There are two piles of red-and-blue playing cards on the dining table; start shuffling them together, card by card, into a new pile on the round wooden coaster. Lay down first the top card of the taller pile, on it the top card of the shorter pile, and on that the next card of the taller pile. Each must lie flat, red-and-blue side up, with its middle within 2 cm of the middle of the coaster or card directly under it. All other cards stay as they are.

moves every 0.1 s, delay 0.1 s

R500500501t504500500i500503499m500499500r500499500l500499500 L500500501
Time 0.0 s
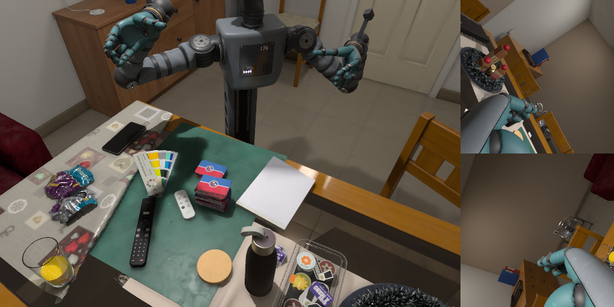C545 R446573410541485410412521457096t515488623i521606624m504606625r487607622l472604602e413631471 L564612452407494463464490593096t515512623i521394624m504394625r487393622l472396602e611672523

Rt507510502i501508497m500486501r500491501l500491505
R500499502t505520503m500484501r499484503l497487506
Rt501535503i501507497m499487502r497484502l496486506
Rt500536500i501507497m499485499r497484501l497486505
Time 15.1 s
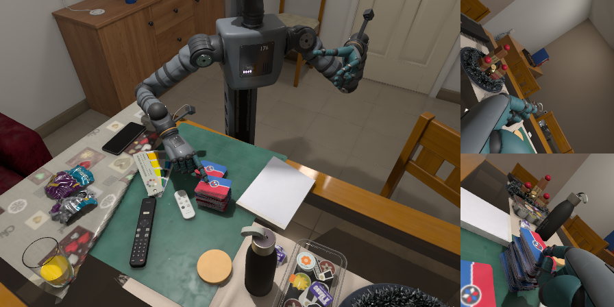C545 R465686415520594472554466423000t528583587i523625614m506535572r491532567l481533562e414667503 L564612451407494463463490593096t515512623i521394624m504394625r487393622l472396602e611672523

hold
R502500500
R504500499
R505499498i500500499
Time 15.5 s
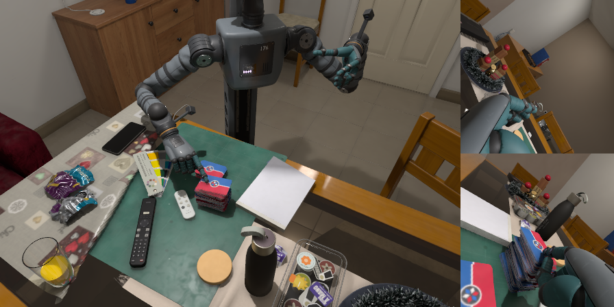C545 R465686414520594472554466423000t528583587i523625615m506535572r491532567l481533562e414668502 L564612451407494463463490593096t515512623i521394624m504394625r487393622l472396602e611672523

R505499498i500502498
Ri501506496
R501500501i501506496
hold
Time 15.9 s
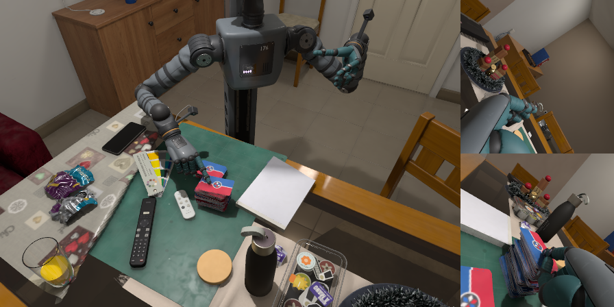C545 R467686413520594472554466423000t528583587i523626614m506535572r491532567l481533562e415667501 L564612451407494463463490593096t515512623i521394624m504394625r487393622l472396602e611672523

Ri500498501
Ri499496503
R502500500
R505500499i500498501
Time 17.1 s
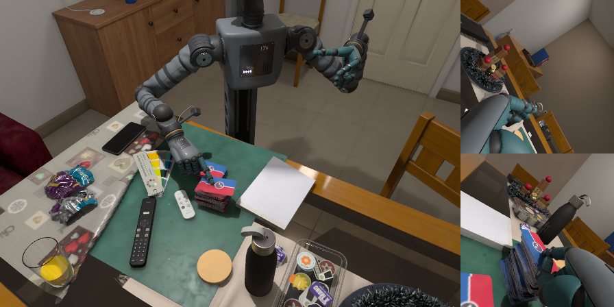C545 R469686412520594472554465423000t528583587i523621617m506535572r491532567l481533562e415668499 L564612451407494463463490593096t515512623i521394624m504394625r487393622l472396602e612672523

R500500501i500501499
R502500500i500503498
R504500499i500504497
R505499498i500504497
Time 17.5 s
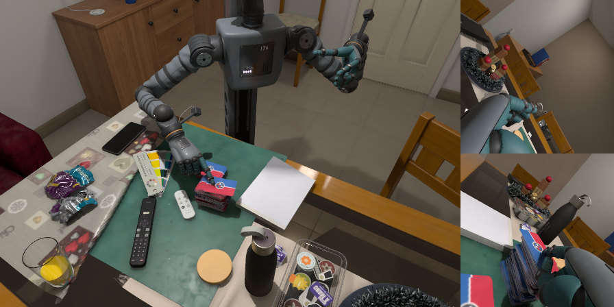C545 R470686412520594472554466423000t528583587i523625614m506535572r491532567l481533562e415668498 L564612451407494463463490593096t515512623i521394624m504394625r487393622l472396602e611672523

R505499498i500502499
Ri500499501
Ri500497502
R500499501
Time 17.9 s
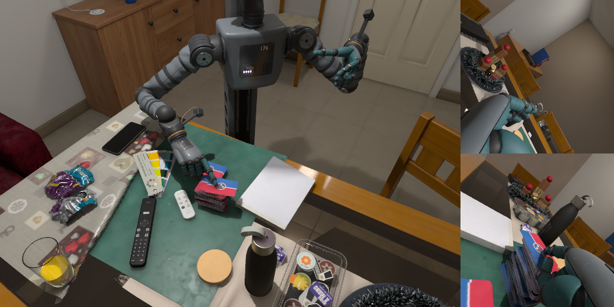C545 R471686411520594472554466423000t528583587i523624615m506535572r491532567l481533562e416668497 L564612451407494463463490593096t515512623i521394624m504394625r487393622l472396602e611672523

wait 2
R502500500
R504500499
R505500498
R504500499
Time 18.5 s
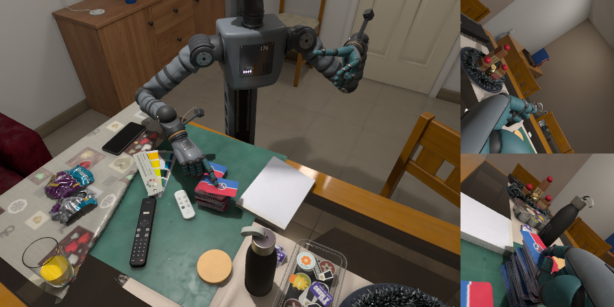C545 R473686410520594472554466423000t528583587i523624615m506535572r491532567l481533562e416668495 L564612451407494463463490593096t515512623i521394624m504394625r487393622l472396602e612672523

R503499500
hold
R500500501
hold
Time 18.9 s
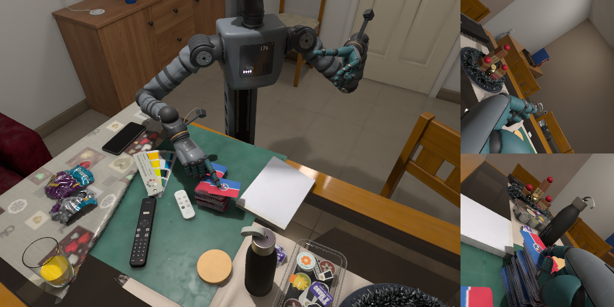C545 R474686410520594472554466423000t528583587i523624615m506535572r491532567l481533562e416668495 L564612451407494463463490593096t515512623i521394624m504394625r487393622l472396602e612672523

hold
hold
R502499500
R504499499
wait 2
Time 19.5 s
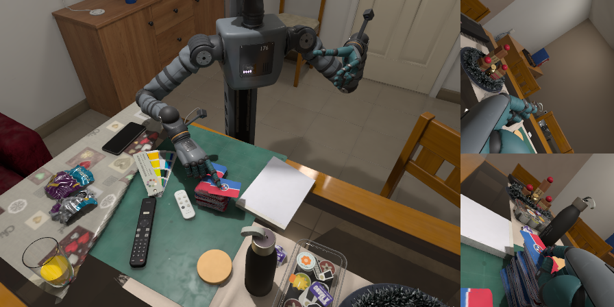C545 R475686409520594472554466423000t528583587i523624615m506535572r491532567l481533562e417669494 L564612451407494463463490593096t515512623i521394624m504394625r487393622l472396602e612672523

hold
R501489502501503500500
R504478503503506500500
R506473504504509501500
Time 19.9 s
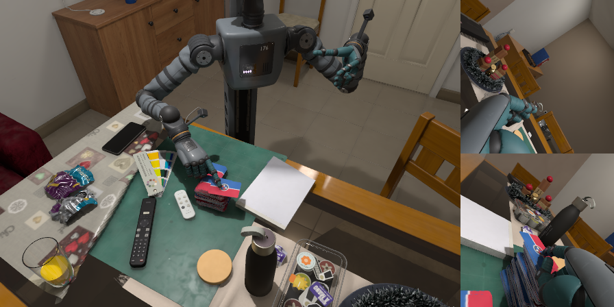C545 R475682410519594473551467421000t528583587i523624615m506535572r491532567l481533562e417668491 L564612451407494463463490593096t515512623i521394624m504394625r487393622l472396602e612672523

R507474506505512501500
R507474507505513501500
R506476506505512501500
R504485504503508501500
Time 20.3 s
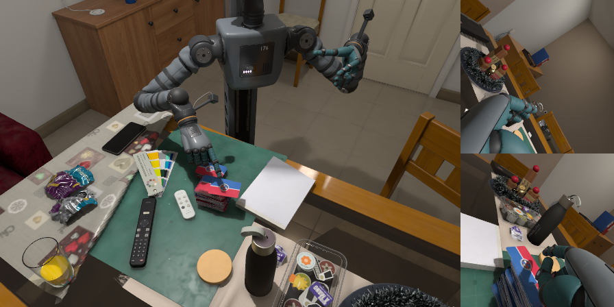C545 R478670412512597478535475410000t528583587i523624615m506535572r491532567l481533562e418664481 L564612451407494463463490593096t515512623i521394624m504394625r487393622l472396602e612672523

hold
hold
hold
hold
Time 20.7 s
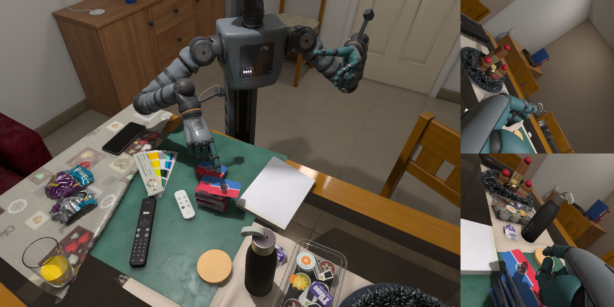C545 R478669413511597478533476409000t528583587i523624615m506535572r491532567l481533562e419663479 L564612451407494463463490593096t515512623i521394624m504394625r487393622l472396602e611672523

Rt500500499l500501500
Rt499495508i500497502m500501504
Rt496471530i500491505m499504521r499501500
Rt491438539i500486508m499528545r499504500l500502499
Rt490424527i501486507m500558546r499506499
Rt491436507m501563527r500503500l499503498
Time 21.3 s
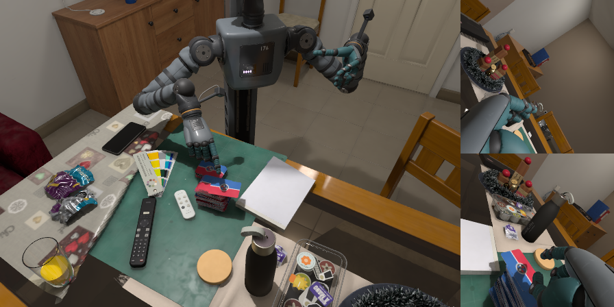C545 R478669413511597478533476409025t522541623i523613621m505550610r491535567l480535562e419663479 L564612451407494463463490593096t515512623i521394624m504394625r487393622l472396602e611672523

Rt495461496i500495502r500502500l500502499
Rt498481496m501519499r500502500l500501500
Rt499492498r500502500l500501500
Rl500501500
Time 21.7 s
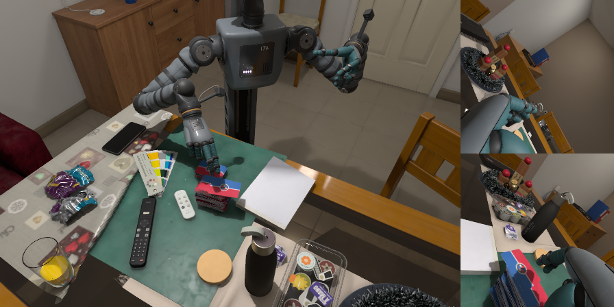C545 R478669413511597478533476409096t515488623i524606624m506606625r490539567l479538560e419663479 L564612451407494463463490593096t515512623i521394624m504394625r487393622l472396602e611672523

Rt500505501i500496501m500499500r500501500l500502499
R503499496502504500500t500511501i500490501m500492500l500501499
R509498489504510501500t500513501i500486501m500488500
R513497485505514501500t500506500i500490500m500488500
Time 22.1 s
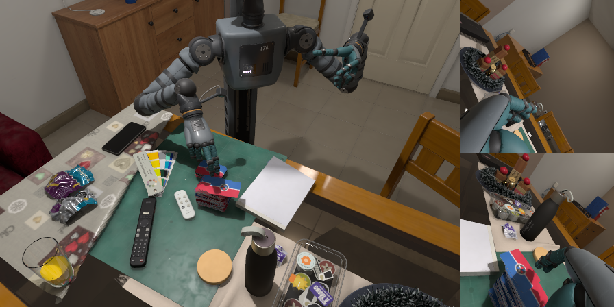C545 R480669410509598481526479406084t515498624i523595625m506599625r490540566l479539560e422663474 L564612452407494463463490593096t515512623i521394624m504394625r487393622l472396602e612672523

R514496484506515501500t500505500m500495500
R514496484506515501500t500501500i501500500
R513496485506514501500t500508500i500497500m500497500r500500499l500500499
R513497485505514502500t500502500i500499500l501500500
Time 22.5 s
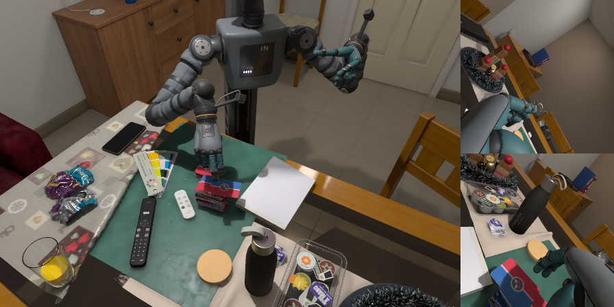C545 R487667402503599490502490401071t515505624i524590625m506592625r491540566l479539559e436662459 L564612451407494463463490593096t515512623i521394624m504394625r487393622l472396602e612672523

R513497485505514502500l500500501
R512500485506514501500l500500501
R511504486505514501500
R507504492503510501500
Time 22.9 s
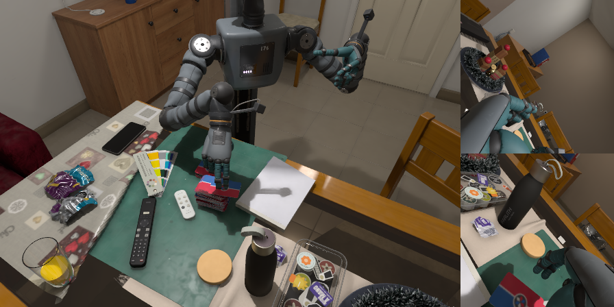C545 R492668396500600498482498402071t515504624i524590625m506590625r491540566l479539560e449659451 L564612451407494463463490593096t515512623i521394624m504394625r487393622l472396602e612672523

R502501498
L499499502
hold
hold
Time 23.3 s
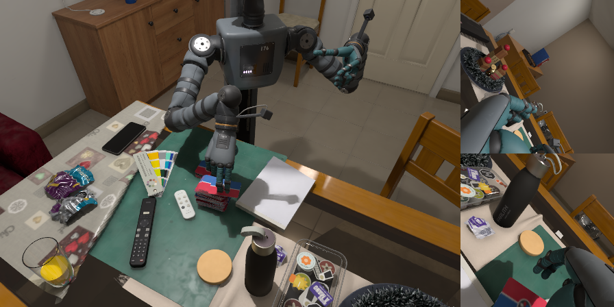C545 R492668395500600498479498402071t515504624i524590625m506590625r491540566l479539560e451659450 L564612452407494463463490593096t515512623i521394624m504394625r487393622l472396602e612672524

hold
hold
R499500501
hold
R499500500
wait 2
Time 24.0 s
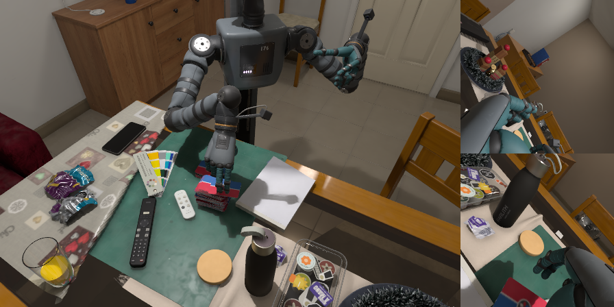C545 R492668395500600498479498402071t515504624i524590625m506590625r491540566l479539560e451659450 L564612452407494463463490593096t515512623i521394624m504394625r487393622l472396602e612672523

R504509501500500499500
R508517500500500497500
R508518499499500497500
R506515499499500498500
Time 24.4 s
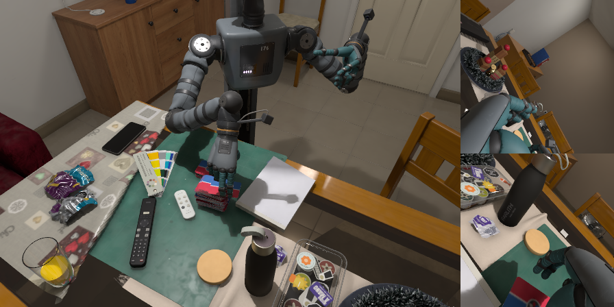C545 R495674395503600498479499402071t515504624i524590625m506590625r491540566l479539560e451662452 L564612452407494463463490593096t515512623i521394624m504394625r487393622l472396602e612672523

R504512501499500498500
R501510501
R500507501500500499500
R499505501
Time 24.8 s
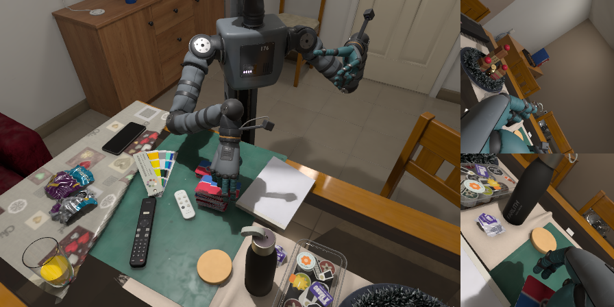C545 R496679394505600498479499402071t515504624i524590625m506590625r491540566l479539560e451665453 L564612452407494463463490593096t515512623i521394624m504394625r487393622l472396602e612672523

hold
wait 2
R500499501
R500498501
hold
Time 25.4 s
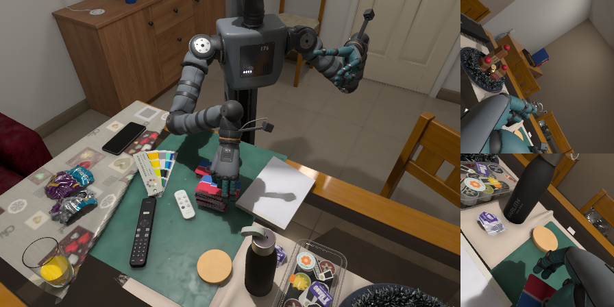C545 R496679394505600498479499402071t515504624i524590625m506590625r491540566l479539560e451665454 L564612452407494463463490593096t515512623i521394624m504394625r487393622l472396602e612672523

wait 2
Rt500505500i500495500m500494500
Rm500489500
Rt500505500i500495500m500495500
Rt500505500i500495500m500495500
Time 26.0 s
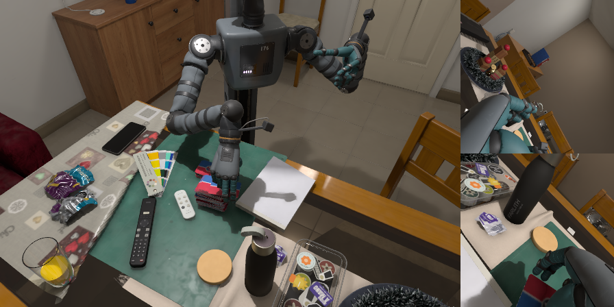C545 R496679394505600498479499402061t516508624i524585625m506583625r491540566l479539560e451665454 L564612452407494463463490593096t515512623i521394624m504394625r487393622l472396602e612672523

Rt499505500i500495500
Rt500501500i500499500m500499500
Rt500502500i500499500m500499500l500500499
Rm500498500r500501498l500500498
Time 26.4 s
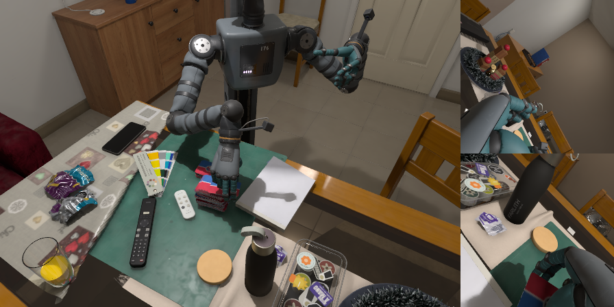C545 R496679394505600498479499402054t515512624i524581625m506581625r491540566l479539560e451665454 L564612452407494463463490593096t515512623i521394624m504394625r487393622l472396602e612672523

hold
Rt500502500i500499500
Ri500498500
Rt500502500l500500499
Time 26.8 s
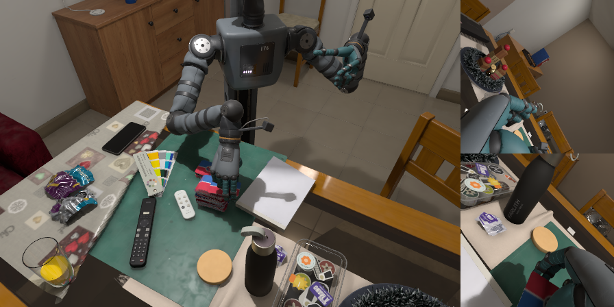C545 R496679394505600498479499402052t515513624i524581625m506579625r491541564l479539558e451665454 L564612452407494463463490593096t515512623i521394624m504394625r487393622l472396602e612672523

hold
Rm500501500
Rt500496500i500504500m500505500r499500501l501500501
Rt500492500i500508500m500509500r499500502l501500502
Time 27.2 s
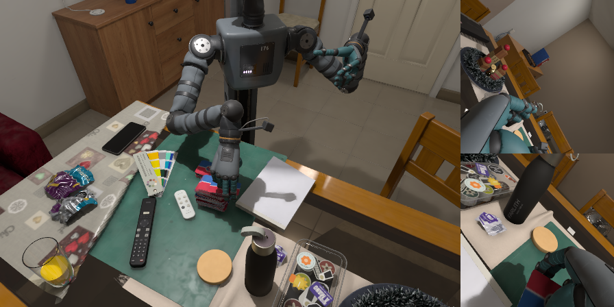C545 R496679394505600498479499402051t515514624i524580625m506580625r490541564l479539557e451665454 L564612452407494463463490593096t515512623i521394624m504394625r487393622l472396602e612672523

Rt500491500i500508500m500509500r500500502
Ri500505500l500500501
Rm500502500
hold
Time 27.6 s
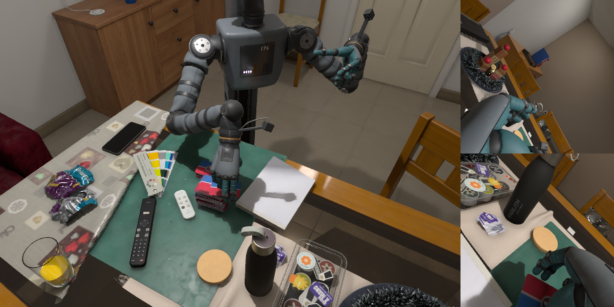C545 R496679394505600498479499402069t515505624i524588626m506589625r490541566l479539559e451665454 L564612452407494463463490593096t515512623i521394624m504394625r487393622l472396602e612672523

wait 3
R499499500500496499500
R499498500499493498500
R499498500499495499500
hold
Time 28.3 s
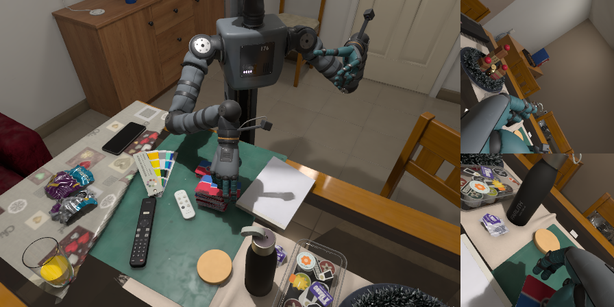C545 R496679394507600497485498401069t515505624i524588626m506589625r490541566l479539559e449665454 L564612452407494463463490593096t515512623i521394624m504394625r487393622l472396602e612672523

hold
hold
Rt500505500i500496500m500495500
hold
Rt500505500i500495500m500495500
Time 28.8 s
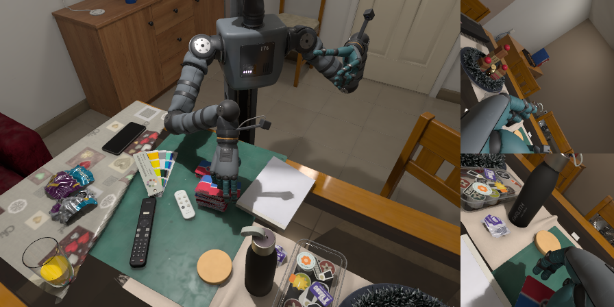C545 R496678394506600497486498401064t515507624i524586626m506586625r490541566l479539559e449665454 L564612452407494463463490593096t515512623i521394624m504394625r487393622l472396602e612672523

Rt500505500i500495500m500495500
Rt500501500i500500499m500499500
Rt500502500i500500499m500499500r500500499l500500499
Ri500499500
Rr500500498
